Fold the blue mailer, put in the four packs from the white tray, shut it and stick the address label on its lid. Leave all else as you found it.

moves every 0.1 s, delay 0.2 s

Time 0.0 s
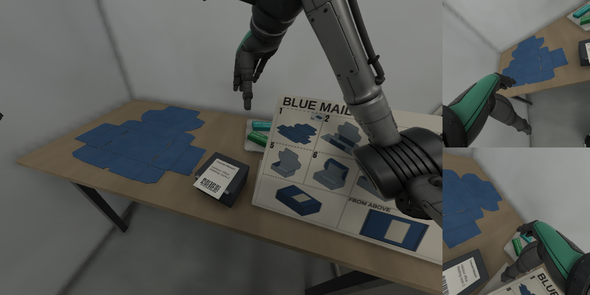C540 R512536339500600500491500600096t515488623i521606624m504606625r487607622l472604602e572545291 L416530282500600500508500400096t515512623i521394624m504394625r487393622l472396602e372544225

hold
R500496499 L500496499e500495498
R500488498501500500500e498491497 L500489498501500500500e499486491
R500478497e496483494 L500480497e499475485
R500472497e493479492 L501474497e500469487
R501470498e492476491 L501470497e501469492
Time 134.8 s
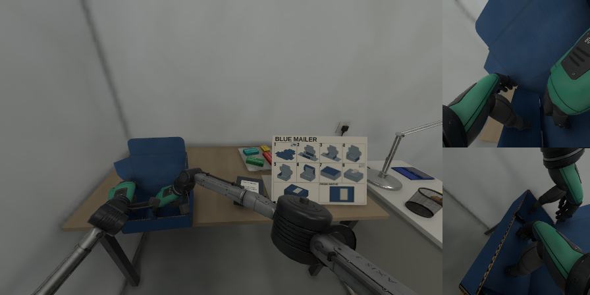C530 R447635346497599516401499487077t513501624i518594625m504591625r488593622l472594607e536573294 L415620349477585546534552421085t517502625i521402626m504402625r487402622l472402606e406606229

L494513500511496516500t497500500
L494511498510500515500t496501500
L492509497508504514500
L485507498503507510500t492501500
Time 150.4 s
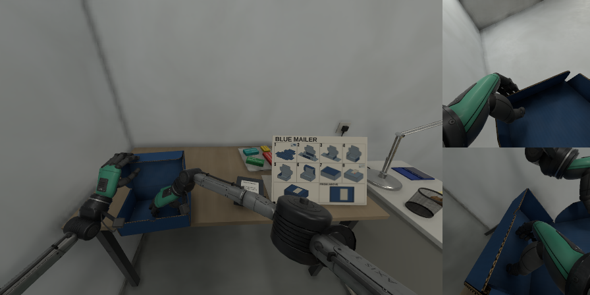C530 R447635346497599516401499486072t510506624i521595625m504591625r488593622l472594607e537573294 L419585358526522594499597478036t515478625i521427626m504427625r488426621l473426609e390594226

L500475487481500500500t500505500i500497500m500496500r500496500l500495500
L498477493480500500500
L497478494480500500500t500505500i500497500m500496500r500495500l500495500
L497481495481500500500m500497500
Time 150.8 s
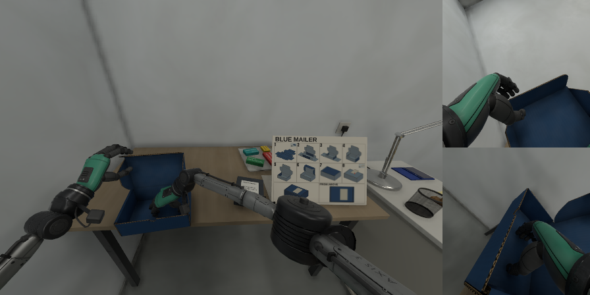C530 R447635346497599516401499486072t510506624i521595625m504591625r488593622l472594607e536573294 L420575350526544586500589454044t515482624i521423625m504424625r488423621l473421609e396600220

L497488498487500500500i500498500
hold
hold
hold
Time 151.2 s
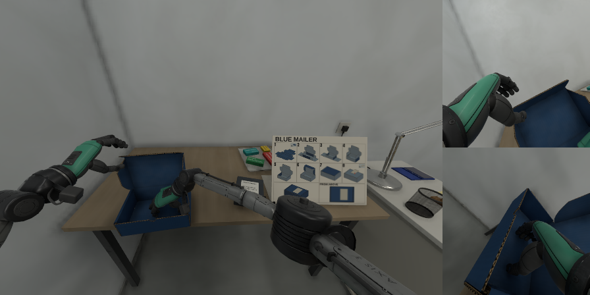C530 R447635346497599516401499486072t510506624i521595625m504591625r488593622l472594607e536573294 L419569347526559577500579439050t515485624i521421625m504421625r488420622l473418609e398601224

R500502503500500500500
hold
hold
Rt501499500
R501503499
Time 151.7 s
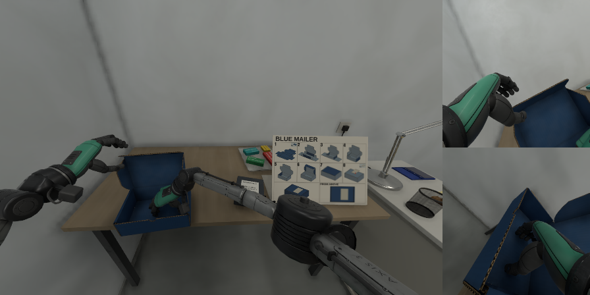C530 R447634345497599516401499486074t515503625i522593625m504591625r488593622l472594607e537572293 L419569347526559576500579439050t515485624i521421625m504421625r488420622l473418609e398601223

R500500500
Ri500499500
hold
hold
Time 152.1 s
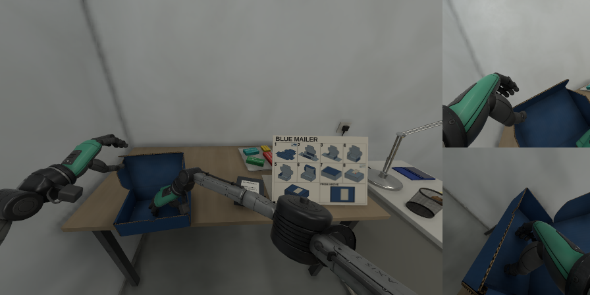C530 R447634345497599516401499486074t515503625i521592625m504591625r488593622l472594607e537572293 L419569347526559577500579439050t515485624i521421625m504421625r488420622l473418609e398601223

hold
Rt500499500m500501500 L500501492493497503500
R500499500t500498500i500502500m500502500r500502500l500501499 L500503484487493506500
R500494499499501500500t500496500i500504500m500504500r500503500l500503499 L499503480484491508500
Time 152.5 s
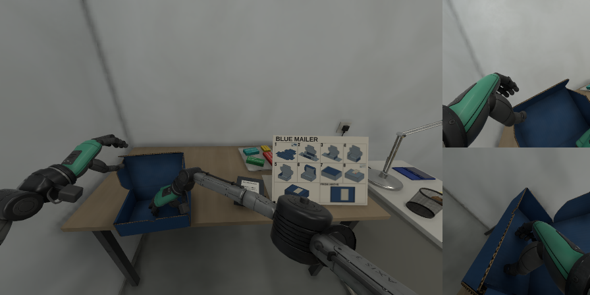C530 R447634345497599516401499486074t515503625i521592625m504592625r488593622l472594607e537572293 L419570346525561575499578437050t515485624i521421625m504421625r488420622l473418609e398601223

R499487497499503500500t500495500i500504500m500504500r500504500e505492505 L498504481483491508500
R497476494498505500500e511487508 L498504482483491508500
R497466492498508501500 L499506483483491507500
R500461488496513502500 L502512483483493506500
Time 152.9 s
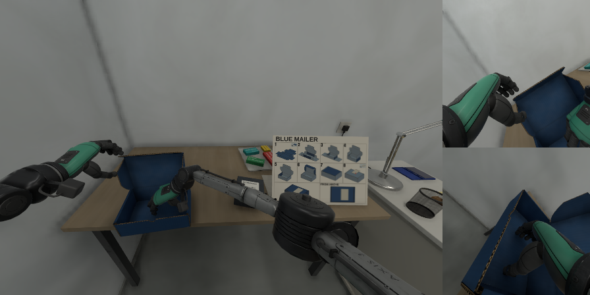C530 R446629344497599515401499490083t515498625i521596625m504596625r487596622l472596607e539569295 L418572338509579561501561421050t515485624i521421625m504421625r488420622l473418609e397600225

R505460486495517503500t500501500r500499500 L505519483482495505500
R511466484495519503500t500504500i500497500m500498500 L508531482481498504500
R515472485496520503500t500501500i500498500l500499500 L511540481481501502500
R519482485497521503500t500503500i500497500r500499500 L512547483481503500500
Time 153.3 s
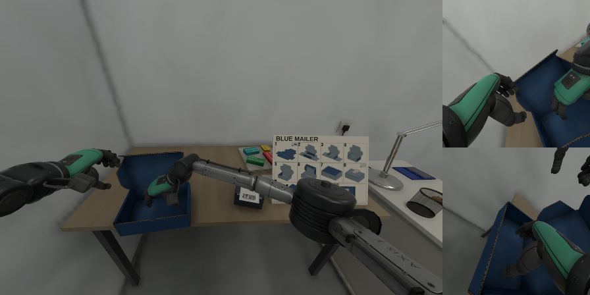C530 R448614339497599510401495511082t515498625i521595625m504596625r487596622l472596607e550564298 L419579330499591541504541409050t515485624i521421625m504421625r488420622l473418609e394597227

R522489486497521502500t500509501i500494501m500496500r500497500 L511549486482503500500
R525492487498521502500t500501500i500499500m500499500 L511552493486502500500
R525492488498521503500t500506500i500496500m500497500r500497500l499501500e528495497 L511553499491501500500t500497500i500502500m500503500r500503500l500503500
R526492487498520503500t500497499i500501499m500499500e527498495 L508551503495500499500t500495500m500501500
